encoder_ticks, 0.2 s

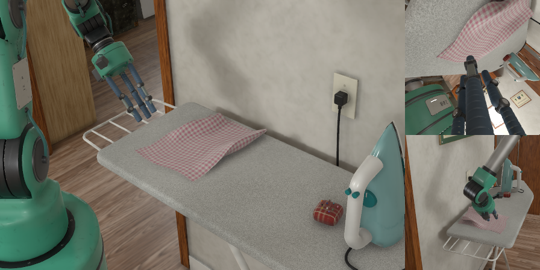R joints -40 14 45 84 -34 73 -22, 535 219 978, -2 -71 -70, 99 -10 7, 36. Torso joints 152. Camera -362 -940 1845, 58 61 -55, 70 -71 -6
1593,2211,2559,3007,1665,2883,1797,36,152

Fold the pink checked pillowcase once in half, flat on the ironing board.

1609,2194,2554,3009,1678,2860,1795,36,152
